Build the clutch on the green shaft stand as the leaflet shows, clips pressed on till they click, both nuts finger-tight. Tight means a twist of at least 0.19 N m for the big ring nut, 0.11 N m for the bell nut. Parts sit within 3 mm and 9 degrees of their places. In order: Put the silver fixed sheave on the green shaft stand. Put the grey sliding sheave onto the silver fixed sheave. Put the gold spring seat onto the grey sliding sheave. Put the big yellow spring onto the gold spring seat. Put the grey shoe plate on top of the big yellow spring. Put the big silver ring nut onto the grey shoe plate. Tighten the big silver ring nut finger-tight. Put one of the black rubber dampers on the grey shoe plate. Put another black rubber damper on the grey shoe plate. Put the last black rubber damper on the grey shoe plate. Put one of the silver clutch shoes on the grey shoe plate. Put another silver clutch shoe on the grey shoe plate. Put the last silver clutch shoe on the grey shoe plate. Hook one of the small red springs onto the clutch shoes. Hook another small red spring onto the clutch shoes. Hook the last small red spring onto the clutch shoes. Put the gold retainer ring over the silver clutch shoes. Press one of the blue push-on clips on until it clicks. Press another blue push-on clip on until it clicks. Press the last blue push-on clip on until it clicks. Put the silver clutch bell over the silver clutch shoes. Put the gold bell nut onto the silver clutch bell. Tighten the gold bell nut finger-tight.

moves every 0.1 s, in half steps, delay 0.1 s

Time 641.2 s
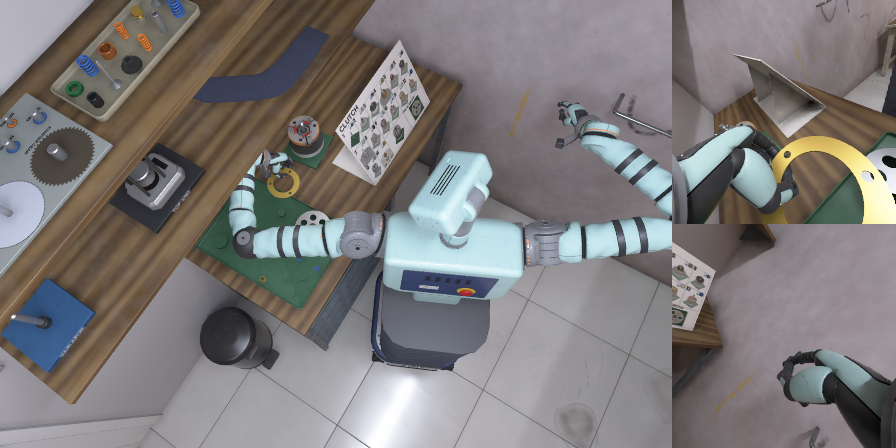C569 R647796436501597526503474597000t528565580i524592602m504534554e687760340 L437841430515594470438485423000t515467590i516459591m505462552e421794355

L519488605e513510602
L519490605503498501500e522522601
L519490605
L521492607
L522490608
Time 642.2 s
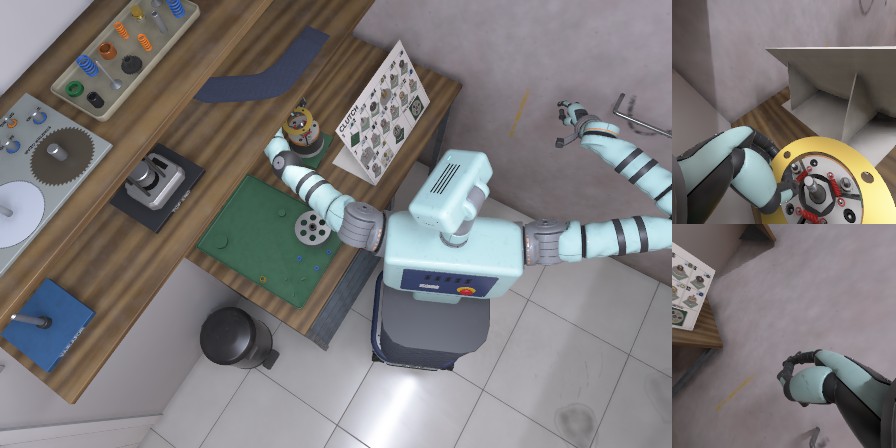C569 R647796436501597526503474597000t528565580i524592602m504534554e687759340 L447838484516594470439486422000t515467590i516459591m505462552e449796413

L507530514
L504536502
L501538497
L502536496t501494497i501504497
L503520498i501505497
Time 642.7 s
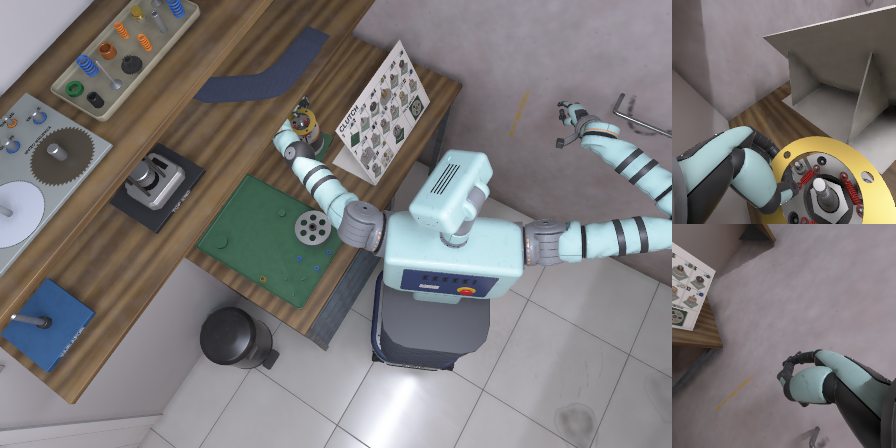C569 R647796436501597526503474597000t528565580i524592602m504534554e687759340 L447847486516594470439486422000t515467590i517459591m505462552e454797417

Lt501493497
L502496496
hold
Li499505496
hold
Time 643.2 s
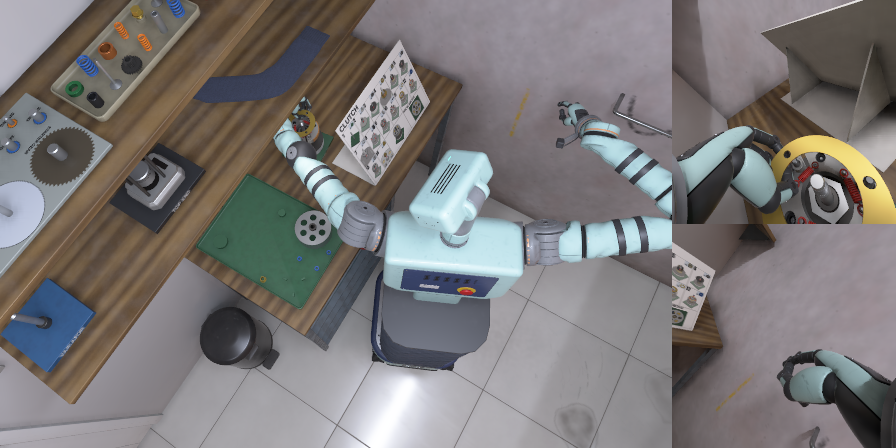C569 R647796436501597526503474597000t528565580i524592602m504534554e687759340 L448849486515594470439486422000t515466591i518459591m505462552e455798417

Li499505497
L501496497501498504500
L501498494501494512500
L502500492502490513500
L503504493502492511500
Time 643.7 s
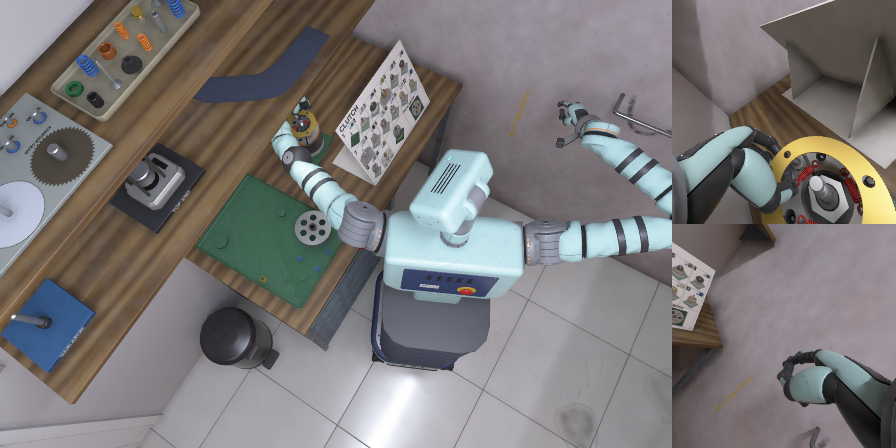C569 R647796436501597526503474597000t528565580i524592602m504534554e687759340 L448850486510595472443482420000t515466591i518459591m505462552e449802412

L501504494502496506500
hold
hold
hold
hold
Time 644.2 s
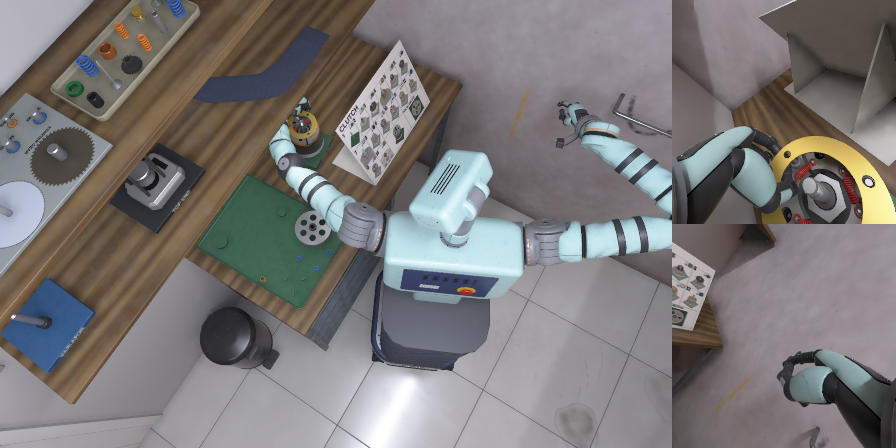C569 R647796436501597526503474597000t528565580i524592602m504534554e687759340 L448851486508596472445481419000t515466591i518459591m505462552e448803410

hold
hold
L501494494
hold
L502496496
hold
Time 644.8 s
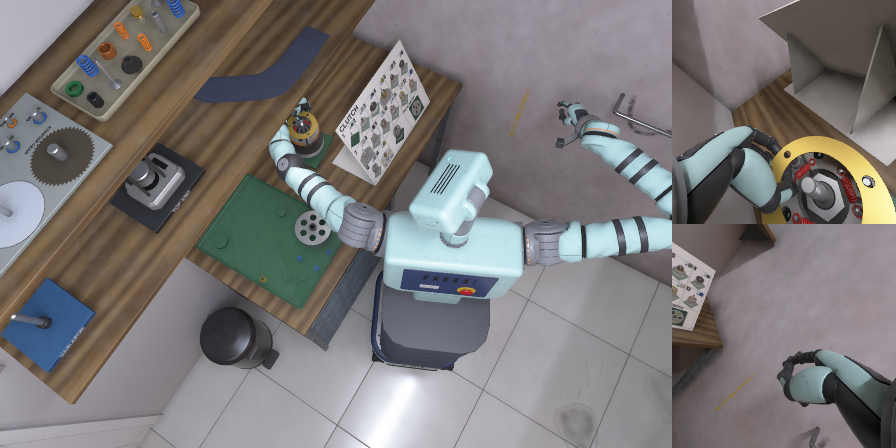C569 R647796436501597526503474597000t528565580i524592602m504534554e687759340 L448850485508596472445481419000t515466591i518459591m505462552e447803409

hold
L501498497498500497500
L499502498497500495500
hold
L503498498499502498500
L502498496
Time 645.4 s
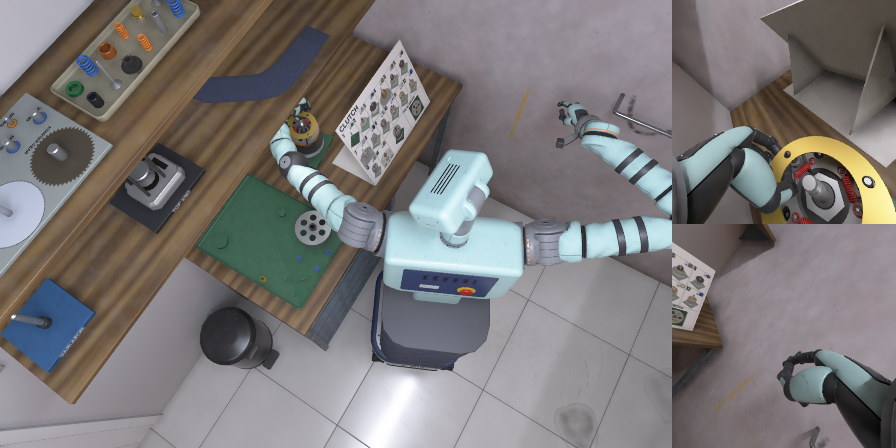C569 R647796436501597526503474597000t528565580i524592602m504534554e687759340 L447851485510595471444481419000t515466591i518459591m505462552e449802412

L501500497
L501502497i500504497
L501502497m500501501
hold
Lt500496498i498502499
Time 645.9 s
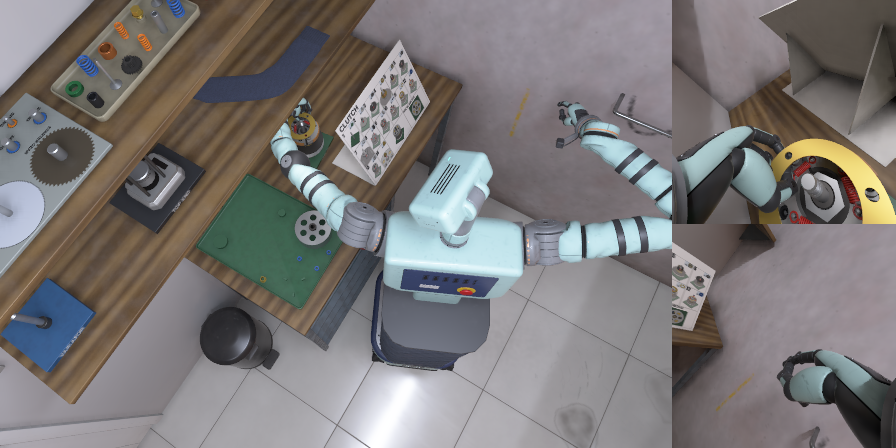C569 R647796436501597526503474597000t528565580i524592602m504534554e687759340 L447852485510595470444481420000t515465590i519460591m505462553e450803412

Li498501499
L502496496t501497499i498501499m500500502
Lt502497498
Lt502495497i500504497
Lt503494496i501506496
